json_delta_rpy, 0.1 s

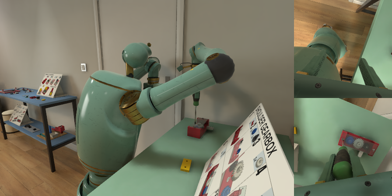R 465 -132 227, -2 2 -100, 32 95 1, 29. L 306 61 154, 0 0 -100, 63 -78 0, 75. Base. Camera -3 -829 399, 28 93 -22, 96 -30 -2

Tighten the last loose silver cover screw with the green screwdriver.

{"right": {"position": {"x": -0.2, "y": -0.5, "z": -0.4}, "rotation": {"roll": 0.1, "pitch": -0.1, "yaw": 12.1}, "grip": 0.18}}
